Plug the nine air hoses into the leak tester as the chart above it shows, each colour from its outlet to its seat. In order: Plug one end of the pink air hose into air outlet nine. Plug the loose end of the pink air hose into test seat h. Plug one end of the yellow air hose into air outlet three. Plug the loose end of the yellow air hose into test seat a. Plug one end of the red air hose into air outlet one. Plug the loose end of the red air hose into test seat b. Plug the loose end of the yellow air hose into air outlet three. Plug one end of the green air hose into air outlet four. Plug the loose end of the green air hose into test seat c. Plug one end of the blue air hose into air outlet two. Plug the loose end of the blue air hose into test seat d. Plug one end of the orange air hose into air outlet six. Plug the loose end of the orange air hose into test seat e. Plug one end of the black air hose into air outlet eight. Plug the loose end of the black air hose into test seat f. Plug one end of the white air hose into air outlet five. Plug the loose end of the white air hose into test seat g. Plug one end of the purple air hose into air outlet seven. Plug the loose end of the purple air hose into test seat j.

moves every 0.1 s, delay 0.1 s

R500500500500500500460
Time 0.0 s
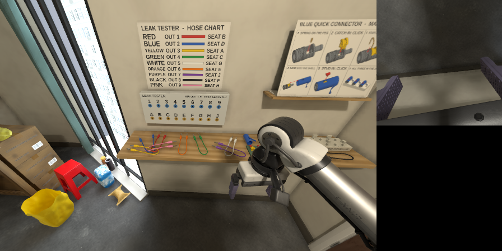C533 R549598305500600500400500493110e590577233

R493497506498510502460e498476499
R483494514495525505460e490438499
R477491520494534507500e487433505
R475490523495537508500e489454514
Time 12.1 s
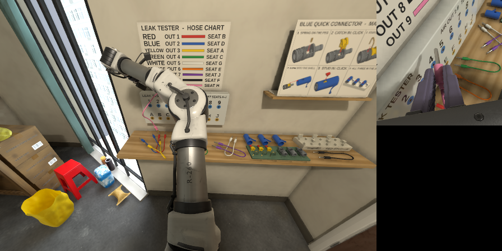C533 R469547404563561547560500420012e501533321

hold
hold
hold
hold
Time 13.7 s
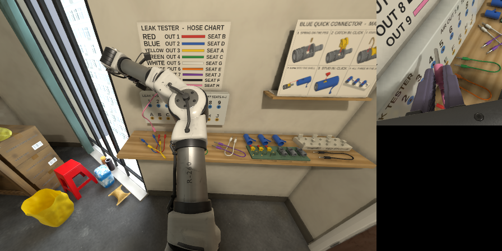C533 R469547404563561547560500420012e501533321

hold
hold
R524502500500490500500e540498496
R547504499500481500500e578502489
R559504497499477501500e590513484
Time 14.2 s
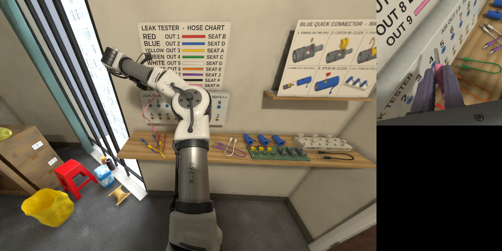C533 R470547404562561549562500421012e508533321

R557503497499476500500e585524481
R557503496500477500500e579526473
R558503495500478500500e572526465
R558506494500479500500
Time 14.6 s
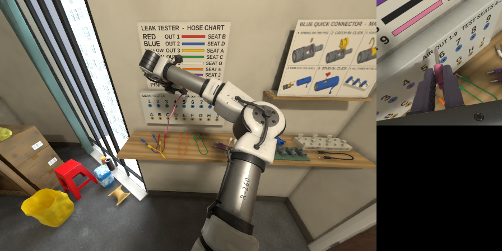C533 R498549403539562569587500451012e545541312

R557510494500480500500
R557512493500482500500
R556514492500484500500
R550520494500487500500
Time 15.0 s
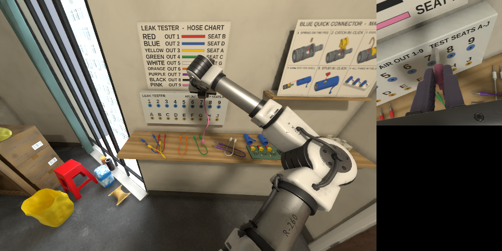C533 R520552400519561577597500476013e570554296

R542528497500489500500
R527535502500493500500
R513539507500497500500
R504533513
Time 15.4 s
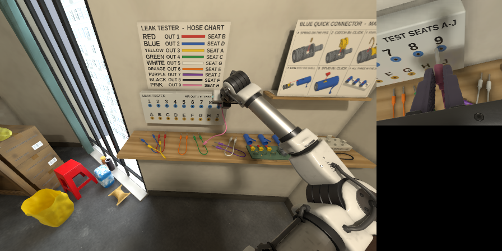C533 R541564399503561579600500496013e581570284

R501523517
R500512512
hold
R500500500
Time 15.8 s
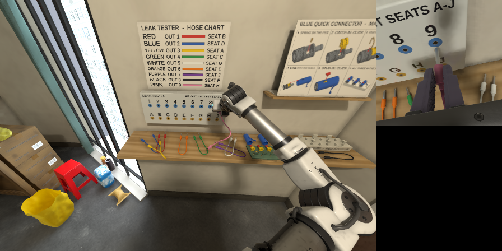C533 R542575405503561579600500496013e581576286

hold
R500500500499500500500
R501498501497499500500
R501496502495499501500
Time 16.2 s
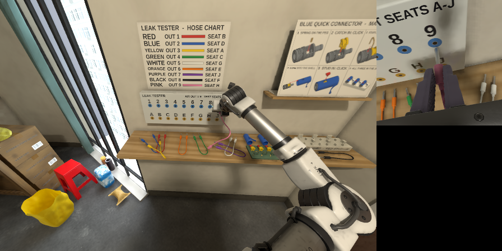C533 R542575405503562579600500496013e581575286

R500497504496499501500
R500499507
R501500510
R500500512
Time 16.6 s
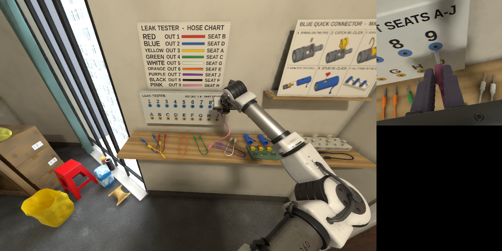C533 R543574407501566575600501498013e579573289

R501500514
R501500517
R501500518
R500500517
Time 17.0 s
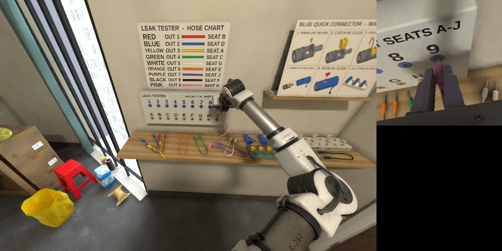C533 R543574412501566575600501498013e576572294

R500500512
hold
hold
hold
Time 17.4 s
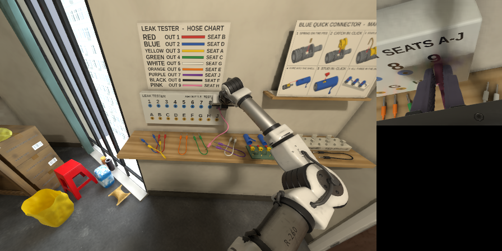C532 R543574415502567574600501497013e575571296

hold
hold
R500500509
hold
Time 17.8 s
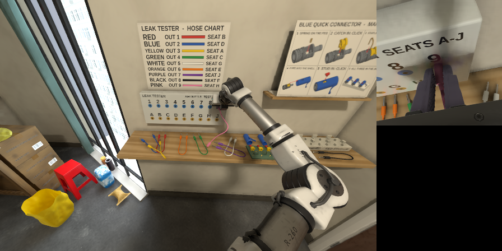C533 R543574415502567574600501497013e575571296

hold
hold
hold
hold
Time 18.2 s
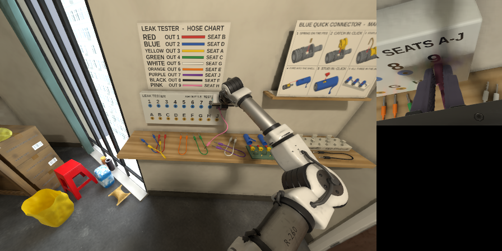C532 R543574415502567574600501497013e575571296

hold
hold
R500500508503500500515
R500500505503500500504
R500500501503500500514
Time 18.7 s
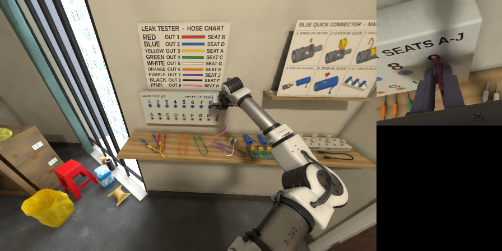C533 R543574415502568574600501497013e575571296

hold
R500500501
hold
hold
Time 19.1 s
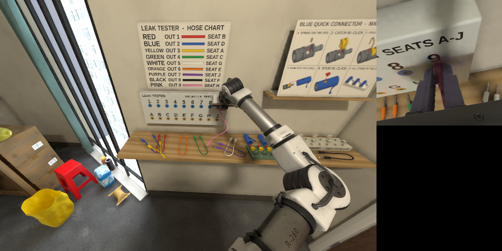C533 R543574415502566575600501497017e575572295

hold
R501498496500500500500
R506488481497502503500
R514480465494504508500
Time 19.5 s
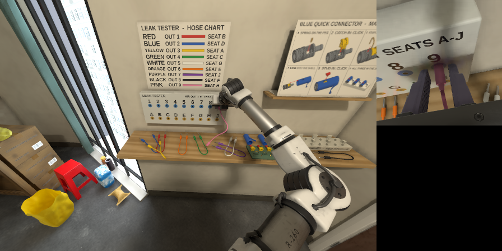C533 R543574414502566575600501497027e576572295

R525493458490507514500
R535513459485511520500
R539523461483513524500
R536524462482513525540
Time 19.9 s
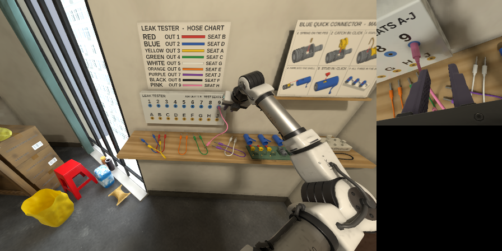C533 R553571398495576565597519485027e581571285

R527526467481513525540
R517530475481514525540
R507533484481514526539
R499534491481514526500
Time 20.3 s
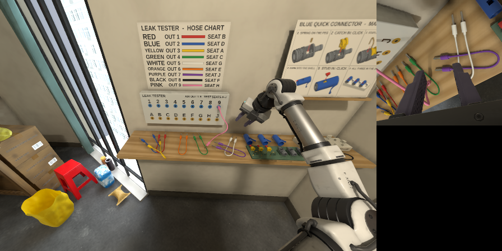C533 R566583384476586546579545458045e584578279

R493535496481514525500
R489535498481513525500
R486534500481513526500e493528511
R484534502482514526500e493530511
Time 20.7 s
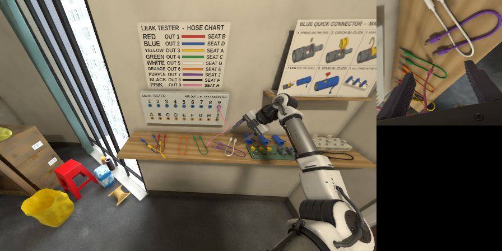C533 R563598381451582528547553430070e583587283

R478532503482514525500e492533507
R471529503482513524500
R464522502485511520500
R461515502489508515500
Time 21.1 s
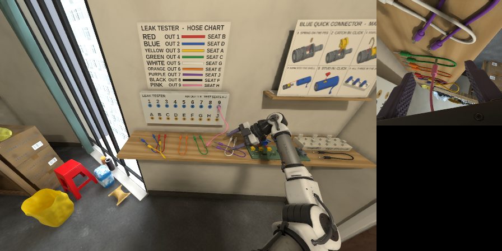C533 R554612382427565520512541410070e579601286

R467508501493505510500
R477504501496503507500
R489501501498502503500
hold
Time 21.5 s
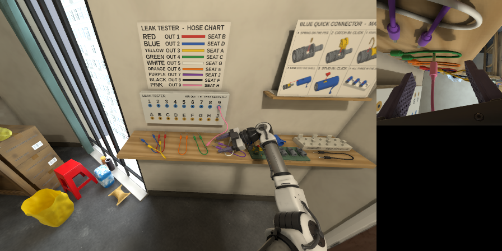C533 R540616383418554520497530405070e577610285

R500500500500500500500
hold
R499501501499500500466
R494504507494500499500
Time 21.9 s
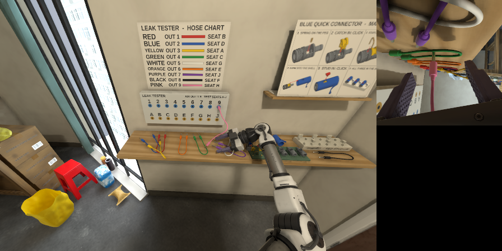C533 R539617383418554520496529404070e577610285

R488507513490500498500
R484507512491501498500
R482504507494501499500
R482501503
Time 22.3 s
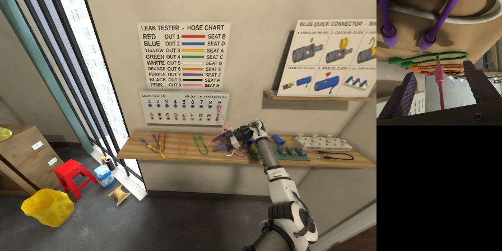C533 R534619387419558514496518402058e575607291

R483499501499500500460
R490499500500500500464
hold
R500500500
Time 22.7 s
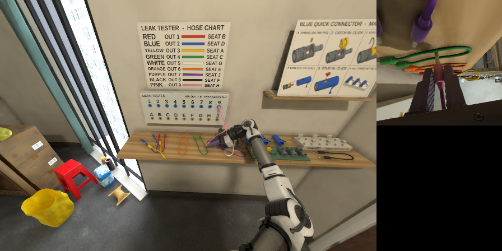C533 R528619388420558513496516401015e574607293

R500499501502500499500
R500492503514503497500
R500484505526506494500
R501482508532507493500
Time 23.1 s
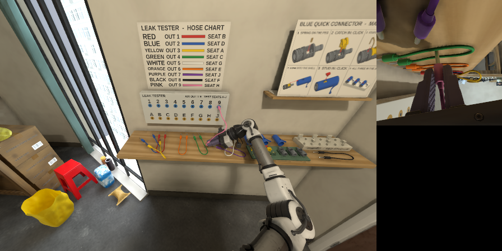C533 R528618388420559515496520402013e575608290

R501484511533507493500
R501486514533507493500
R502486515532507493500e492532482
R502485514532507493500
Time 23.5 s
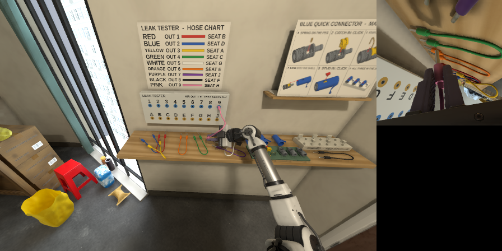C533 R528611393431548554491568427013e577618279

R502483513533507493500
R502479512533507493500
R502477512532507493500
R502479516527506494500
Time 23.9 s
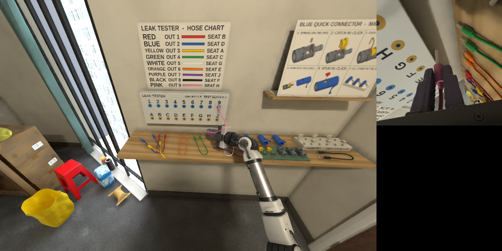C533 R529603399441522578494595469013e571632273

R501484519520505496500
R501492513511503498500
hold
R500500500
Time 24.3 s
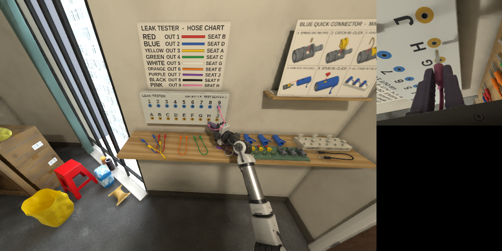C533 R529596405448500585500600500013e565639275

hold
hold
R502500501500501500500
R503500502501503500500
R503500505
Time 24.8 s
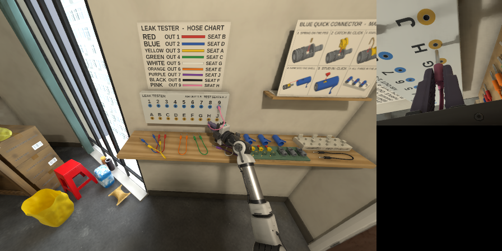C533 R530596405449499586500600501013e565639276

R501501507
R500501510
R501500512
R501500515
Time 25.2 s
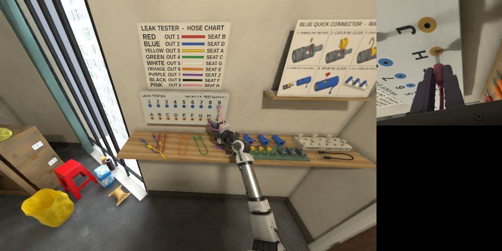C533 R530596409450499587499600501013e564638277

R501500517
R501500517
R501501516
R500500512
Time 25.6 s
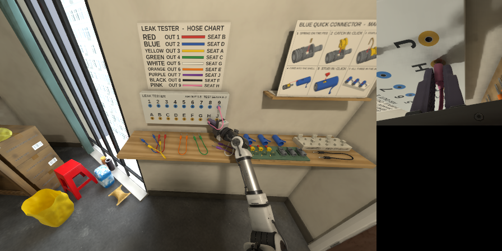C533 R530596415450499586500600501013e564636282

hold
hold
R500501504501501500514
R500501501
R500501500
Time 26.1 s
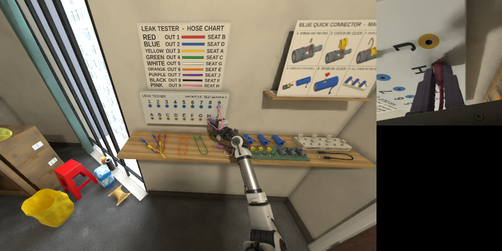C533 R530596415450499586500600501013e564635283

hold
hold
R501500496
R511501477499500497500
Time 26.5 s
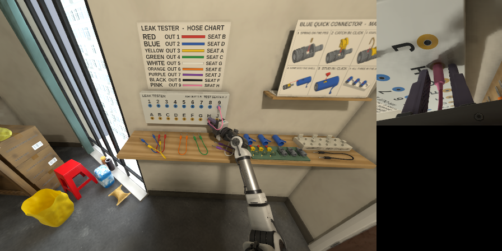C533 R530596415450498587500600502027e564636283

R521502456498499492500
R520503445497498482500
R512505445495497472500
R506505448494496466500
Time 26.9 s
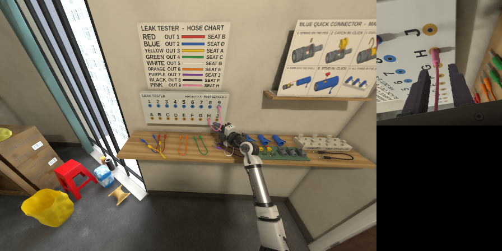C533 R537597399450507586513599499027e568637270

R501505451494495465500
R490504457494493465500
R477503465495492465500
R461501476496491467500
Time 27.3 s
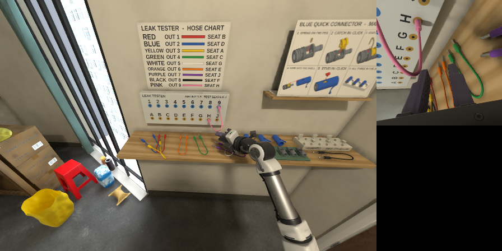C533 R537599378456538581560580495027e579626257

R448499487497490471500
R442497495497489474500
R440496499498490477500e503448548
R440496501498490478500
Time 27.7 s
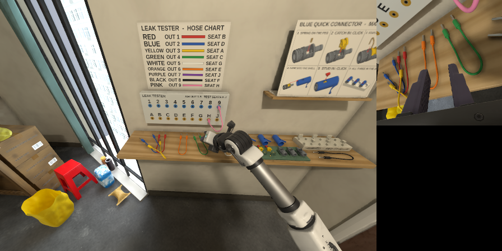C533 R520599371466557575587549502027e585608266

R441497502499489479500
R440498502499487480500
R439500501499485482500
R438502499499480486500
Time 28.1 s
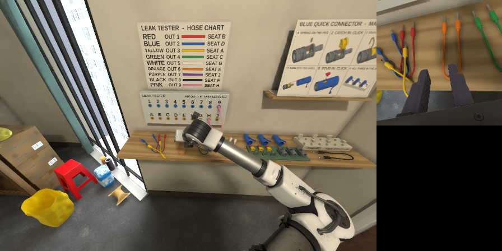C533 R490597372476569568597514519027e579586290

R437505498499475490496
R441513500501472496500
R448520504503472502500
R463527512508480508506
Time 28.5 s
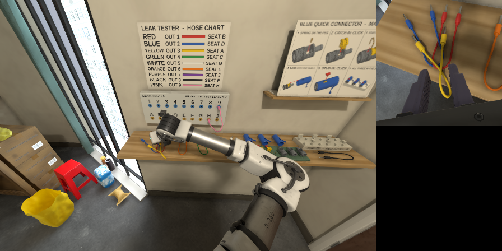C533 R463600371465574558585499552027e566580308

R476530518512489511500
R487525516511496510500
R494517512508499508500
R499509506505500505500
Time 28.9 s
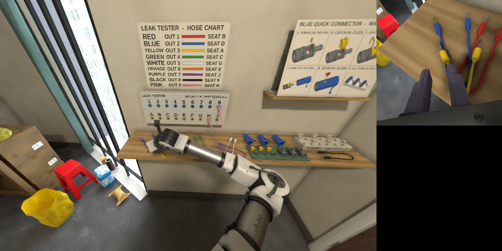C533 R451612377446561558573500568023e564597309

hold
hold
R500500501
hold
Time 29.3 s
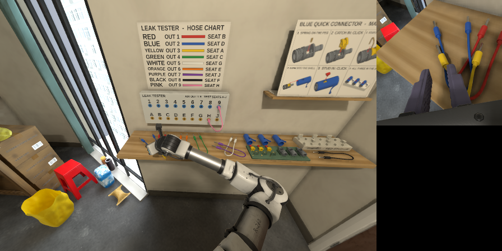C533 R451614379443556561573500568023e564602307

R500500500
hold
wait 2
R497508508494493494500
R495515514490487488500
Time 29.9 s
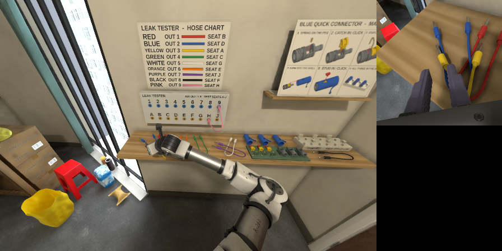C533 R451614379443556561573500568023e564602307

R493516516490487488500
R492515514491489491500
R492512511494493494500
R491510508
